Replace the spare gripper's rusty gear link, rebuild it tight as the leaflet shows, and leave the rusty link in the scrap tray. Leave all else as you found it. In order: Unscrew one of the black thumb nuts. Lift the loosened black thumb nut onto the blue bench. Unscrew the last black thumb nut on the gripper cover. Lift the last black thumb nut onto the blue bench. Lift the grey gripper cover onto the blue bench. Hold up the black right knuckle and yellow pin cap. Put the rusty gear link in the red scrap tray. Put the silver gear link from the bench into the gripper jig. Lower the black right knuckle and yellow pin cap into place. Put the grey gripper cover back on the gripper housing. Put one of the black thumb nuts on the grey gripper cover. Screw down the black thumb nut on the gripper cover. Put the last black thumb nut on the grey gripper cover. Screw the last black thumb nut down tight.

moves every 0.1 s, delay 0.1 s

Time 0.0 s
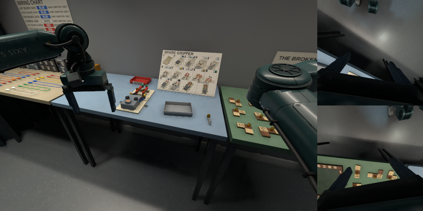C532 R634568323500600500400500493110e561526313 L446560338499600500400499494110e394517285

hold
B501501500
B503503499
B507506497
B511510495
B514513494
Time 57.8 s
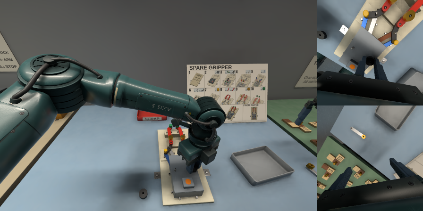C532 R643578336500600500415500552110e630539263 L527595309499600501587500550023e455520303

L500500500500444500500
L500500500500455500500
L500500500499479500500
hold
hold
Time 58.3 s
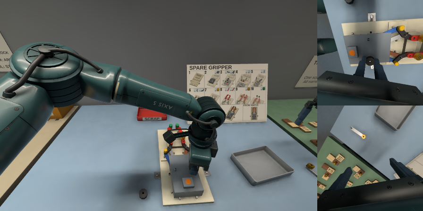C532 R643578336500600500415500552110e630539263 L527595309499600500522500598023e456516302

L500500500500500500510
L500500500500500500508
hold
hold
hold
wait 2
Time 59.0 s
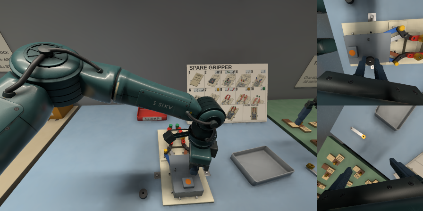C532 R643578336500600500415500552110e630539263 L527595309499600500522500598026e456516302

hold
L500500500500504500500
L500500500500523500500
L500500500500544500500
L500500500500554500500
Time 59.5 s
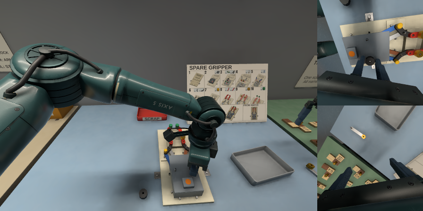C532 R643578336500600500415500552110e630539263 L527595309499600500536500593031e456517302

L500500500500556499500
L500500500500557499500
L500500500500557500500
L500500500500556500500
L500500500500555499500
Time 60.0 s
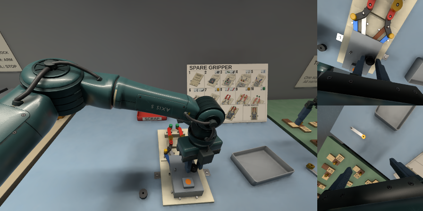C532 R643578336500600500415500552110e630539263 L527595309500600500597500526031e454523304

L500501500500555499500e499504501
L500501500501556500500
L500500500501556500500
L500500500500555499500
L500500500500556499500
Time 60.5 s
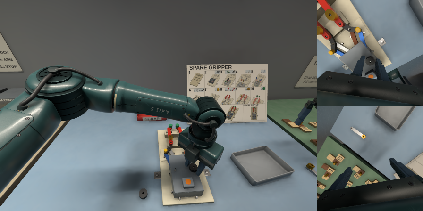C532 R643578336500600500415500552110e630539263 L527595309499600500563501422031e453526305

L500500500500556500500
L500500500500556500500
L501500500500556500500
L500500500500556500500
L500500500500556499500
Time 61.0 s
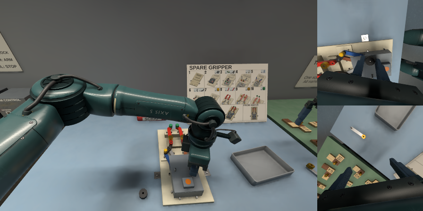C532 R643578336500600500415500552110e630539263 L527595309499600500463500407031e453530305

L500500500500555499500
L500500500500556500500
L500500500500557500500
L500500500500556500500
L500500500500555499500
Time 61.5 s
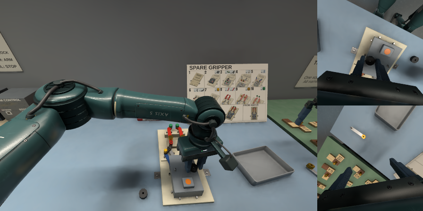C532 R643578336500600500415500552110e630539263 L527595309499600500401499487031e452533306

L500500500500555499500
L500500500500556500500
L500500500500552500500
L500500500500532500500
L500500500500511500500
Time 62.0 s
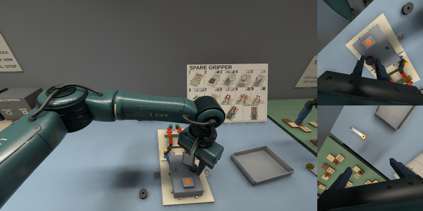C532 R643578336500600500415500552110e630539263 L527595309499600500438500579031e452535306

hold
hold
L500501500500500500469
hold
L500500500
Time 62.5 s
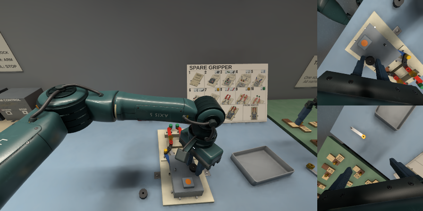C532 R643578336500600500415500552110e630539263 L527595309499600500447500585027e452535306

hold
L500500500500496500500
L500500500500476500500e500494500
L500500500500455500500
L500500500500446501500
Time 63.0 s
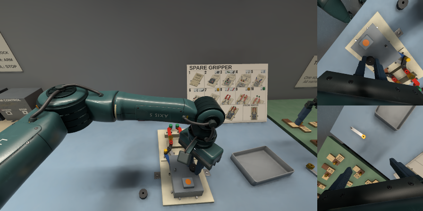C532 R643578336500600500415500552110e630538263 L527595309500600500441500581023e452535306

L500500500500444501500
L500500500500444501500
L500500500500444501500
L500500500500443501500
L500500500499444500500
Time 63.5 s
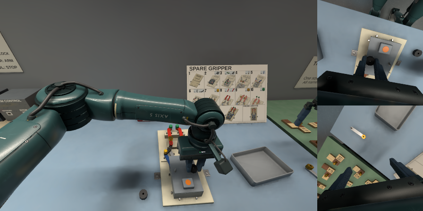C532 R643579336500600500415500552110e630539263 L527596309500600500402500481023e452533306

L500500500499445500500
L500500500499444501500
L500500500499444501500
L500500500499444501500
L500500500499444501500e502491498
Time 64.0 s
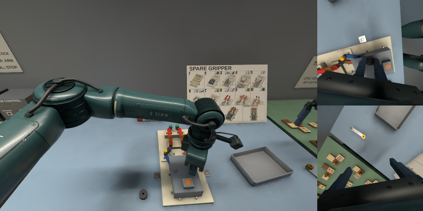C532 R643579336500600500415500552110e630539263 L527596309500600500458500409023e453531306

L500500500500444501500
L500500500500443501500
L500500500499444500500
L500500500499444500500
L500500500499444501500
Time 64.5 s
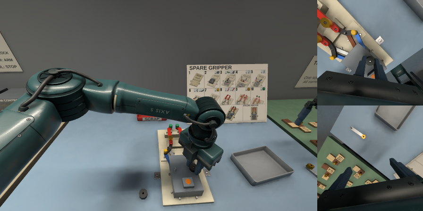C532 R643578336500600500415500552110e630539263 L527595309500600500567500425023e453526305

L500500500500444500500
L500500500500444500500
L500500500499444500500
L500500500499444500500
L500500500500444500500
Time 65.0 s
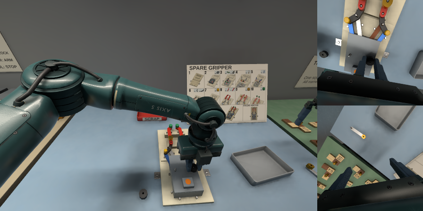C532 R643578336500600500415500552110e630539263 L527595309499600500598501522023e454522304

L500500500500444500500
L500500500499444500500
L500500501499448500500
L500500501500468500500
hold
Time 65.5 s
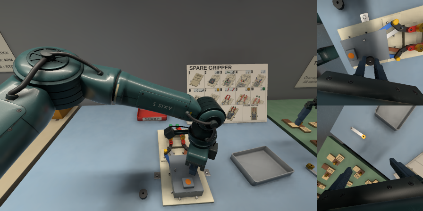C532 R643578336500600500415500552110e630539263 L527595309499600500531500595023e456517302

L500500500500498500500
hold
hold
L500500501500500500510
L500500501500500500508
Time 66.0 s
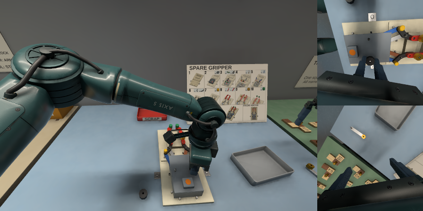C532 R643578336500600500415500552110e630539263 L527595309499600500521500598023e456516302

hold
hold
L500500499500504500500
L500500499500524500500
L500500500500545499500
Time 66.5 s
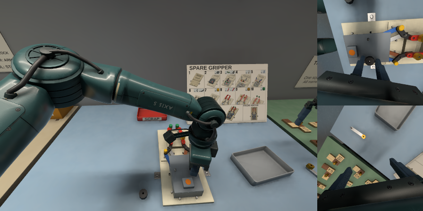C532 R643578336500600500415500552110e630539263 L527595309499600500523500597031e456517302

L500500500500554499500
L500500500500555500500
L500500499500556500500
L500500500500556500500
L500500500500556500500
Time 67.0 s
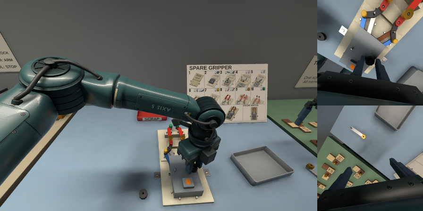C532 R643578336500600500415500552110e630539263 L527595309500600500588500547031e454522304

L500500500500555499500
L500500500500555499500
L500500500501555500500
L500500500500556500500
L500500500500556500500
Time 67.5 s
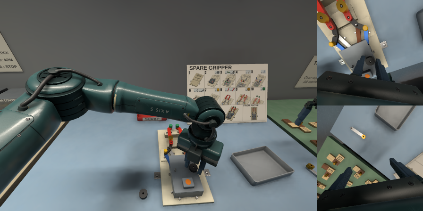C532 R643578336500600500415500552110e630539263 L527595309500600500584500446031e453527305

L500500500500556499500
L500501500500556499500
L500501500500556500500
L500500500500556500500
L500500500500556499500e499500500
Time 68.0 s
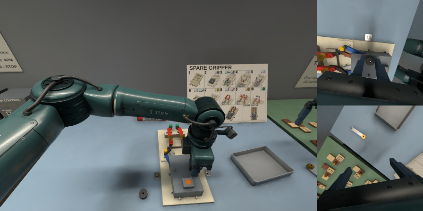C532 R643578336500600500415500552110e630539263 L527595309499600500483500401031e453530305

L500500500500555499500
L500500500500555500500
L500500500500556500500
L500500500500556499500
L500500500500556499500
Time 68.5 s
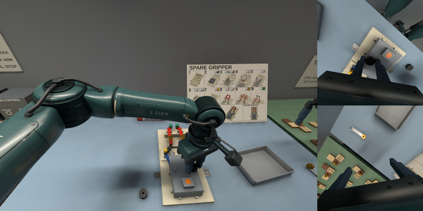C532 R643578336500600500415500552110e630539263 L527595309499600500406499466031e452532306

L500500500500556500500
L500500500500556500500
L500500500500556500500
L500500500500552499500
L500500499500532499500
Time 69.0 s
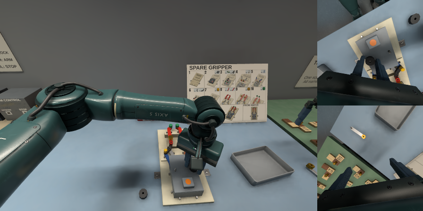C532 R643578336500600500415500552110e630539263 L527595309499600500418500557031e452534306

L500500500500511500500
hold
hold
L500500500501500500469
hold
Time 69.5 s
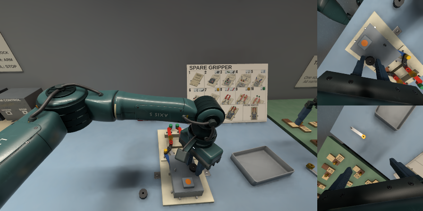C532 R643578336500600500415500552110e630539263 L527595309499600499446500584031e452535306

L500500500500500500500
hold
L500500500500496500500
L500500500500476500500
L500500500499456500500
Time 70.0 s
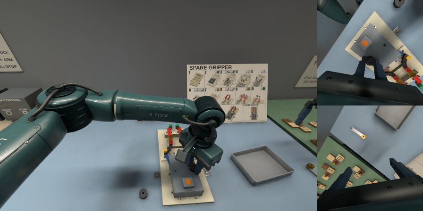C532 R643578336500600500415500552110e630539263 L527595309500600500444499583023e452535306

L500500500499447500500
L500500500500445501500
L500500500500444501500
L500500500499444500500
L500500500499444500500
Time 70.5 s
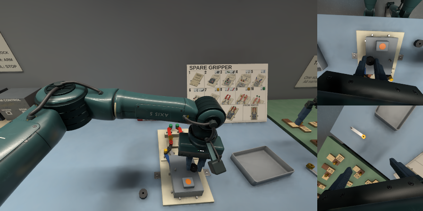C532 R643578336500600500415500552110e630539263 L527595309499600500400499502023e452533306

L500500500499444501500e501493499
L500500500500445501500
L500500500500444501500
L500500500500444500500
L500500500499444500500
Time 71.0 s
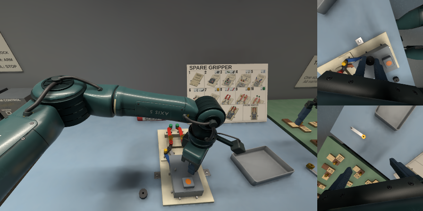C532 R643578336500600500415500552110e630539263 L527595309499600500440500420023e453530305

L500500500499443501500
L500500500499444501500
L500500500499444500500
L500500500499444500500
L500501500499444501500
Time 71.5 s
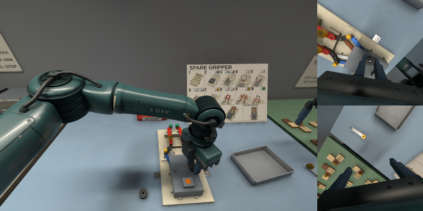C532 R643578336500600500415500552110e630539263 L527595309500600500550500413023e453527305

L500501500500444501500
L500500500500444500500
L500500500499444500500
L500500500499444500500
L500500500500444500500
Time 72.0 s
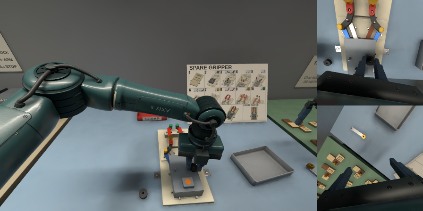C532 R643578336500600500415500552110e630539263 L527595309499600500600501501023e454524304

L500500500500444500500e503489497
L500500500499444500500
L500500500499443500500
L500500500500448500500
L500500500500468500500
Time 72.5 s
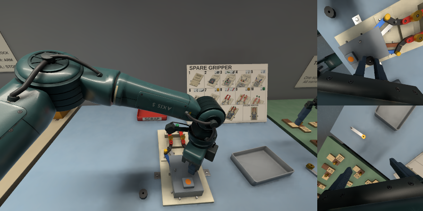C532 R643578336500600500415500552110e630539263 L527595309499600500548500588023e455518302

L500500500499488500500
hold
hold
L500500500500500500510
L500500500500500500508
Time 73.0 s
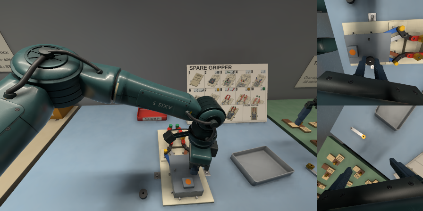C532 R643578336500600500415500552110e630539263 L527595309500600500521500598023e456517302

hold
hold
L500500500500513500500
L500500500500536500500
L500500500500551500500
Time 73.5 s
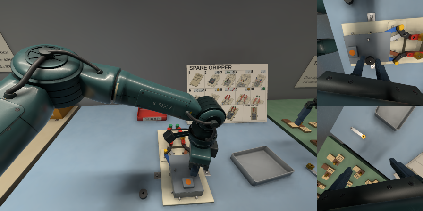C532 R643578336500600500415500552110e630539263 L527595309499600500528500596031e456517302

L500500500500554500500
L500500500500555500500
L500500500500555499500
L500500500500555499500
L500500500500556500500
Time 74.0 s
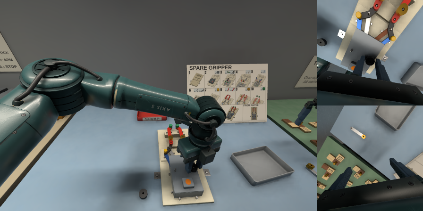C532 R643578336500600500415500552110e630539263 L527595309500600500596500527031e454523304

L500501500500556500500
L500501500500555499500
L500500500500556499500
L500500500500557500500
L500500500501556500500
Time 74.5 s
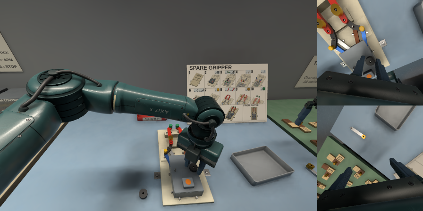C532 R643578336500600500415500552110e630539263 L527595309500600500578500437031e453527305

L500500500500555499500
L500500500500555499500
L500500500500556500500e500502500
L500500499500556500500
L500500500500556500500
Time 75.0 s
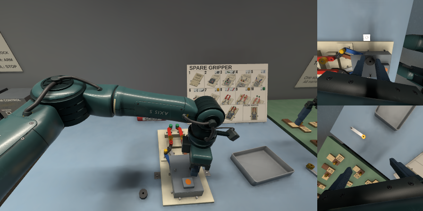C532 R643578336500600500415500552110e630539263 L527595309499600500473500404031e453530305

L500500500500556499500
L500500500500556499500
L500500500500557500500
L500500500500557500500
L500500500500555499500
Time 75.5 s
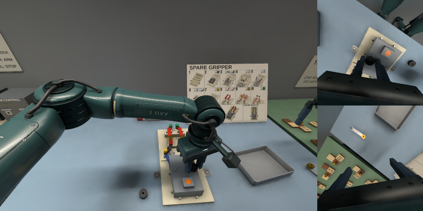C532 R643578336500600500415500552110e630539263 L527595309500600500406500466031e452533306

L500500500500555499500
L500500500500556500500
L500500500500555500500
L500500500500543500500
L500500500500521500500
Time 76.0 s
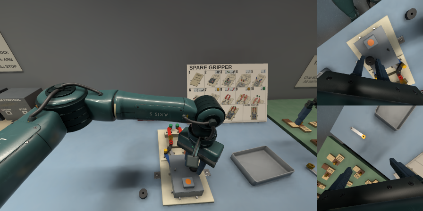C532 R643578336500600500415500552110e630539263 L527595309499600500431500573031e452535306

hold
hold
L500500500500500500469
hold
hold
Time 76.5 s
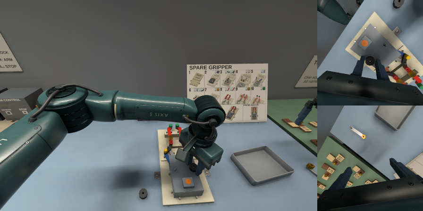C532 R643578336500600500415500552110e630539263 L527594309499600500446500584029e452535306

hold
L500500500500496500500
L500500500500476500500
L500500500500455500500
L500500500500446500500e500494500
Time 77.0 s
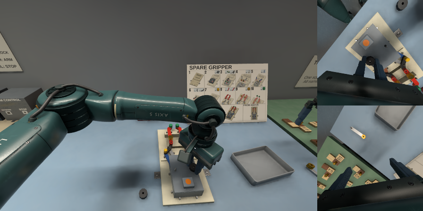C532 R643578336500600500415500552110e630539263 L527594309499600500434500575023e452535306

L500500500500445501500
L500500500500445501500
L500500500500444501500
L499500500500444501500
L499500500500445501500
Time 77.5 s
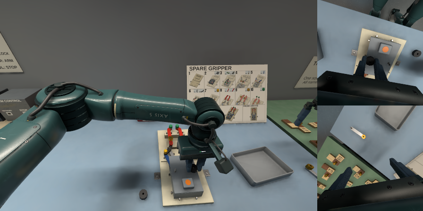C532 R643579336500600500415500552110e630539263 L527596309500600500402500480023e452534306

L499500500499444501500
L499500500499443501500
L499500500499443501500e502491498
L499501500499445501500
L499501500499444501500
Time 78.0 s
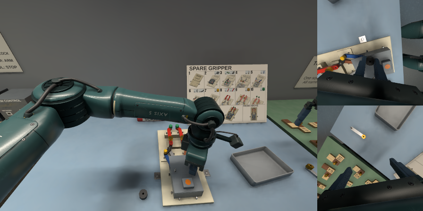C532 R643578336500600500415500552110e630539263 L527595309500600500469500405023e452530305

L499500500499445501500
L499501500499445501500
L499501499499443501500
L499501499499444501500
L499501499499445501500
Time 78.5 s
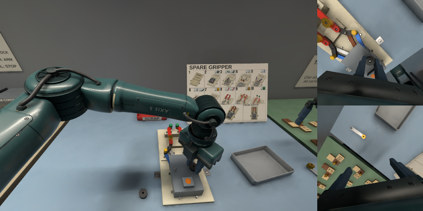C532 R643577336500600500415500552110e630539263 L527594309500600501567501426023e453526305

L499500500499444500500
L500500500499444500500
L500500500499443500500
L500500500499444500500
L500500500499444500500
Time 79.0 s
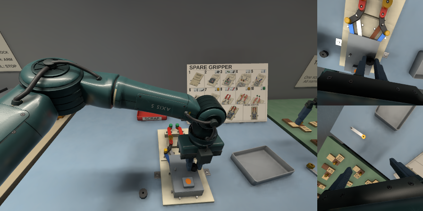C532 R643577336500600500415500552110e630539263 L527594309499600501598500522023e454521303

L500500500499444500500
L500500500499444500500
L500500500500447500500
L500500500500467500500
L500500500499489500500
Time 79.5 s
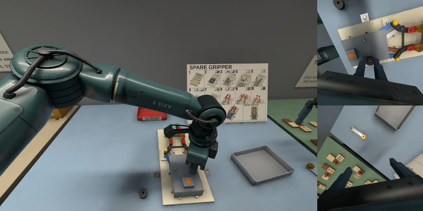C532 R643577336500600500415500552110e630539263 L527594309499600500530500595023e456516302

hold
hold
L500500500500500500510
L500500500500500500507
hold
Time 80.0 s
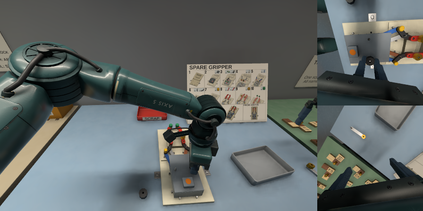C532 R643577336500600500415500552110e630539263 L527594309499600500521500598024e456516301

hold
L500500500500513500500
L500500500500536500500
L500500500500551500500
L500500500500556499500
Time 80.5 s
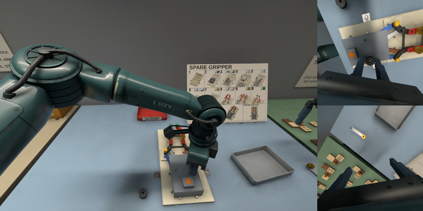C532 R643577336500600500415500552110e630539263 L527594309499600500544500590030e456517302

L500501500500556499500
L500500500500556500500
L500500500500556500500
L500500500500556500500
L500500500500557499500
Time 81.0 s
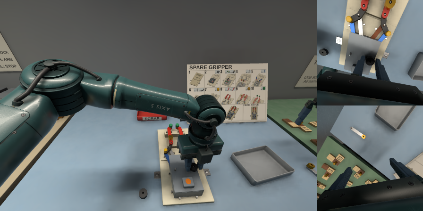C532 R643577336500600500415500552110e630539263 L527594309499600500600501505030e454523304

L500500500500557499500
L500500500500557499500
L500500500500557500500
L500500500501557500500
L500500500500556499500
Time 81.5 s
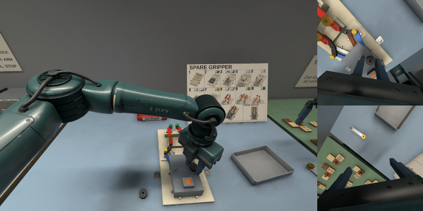C532 R643577336500600500415500552110e630539263 L527594309499600500551500414030e453528305

L500500500500556499500
L500501500500556499500e500503501
L500501499500557500500
L500500500500556500500
L501500500500556499500
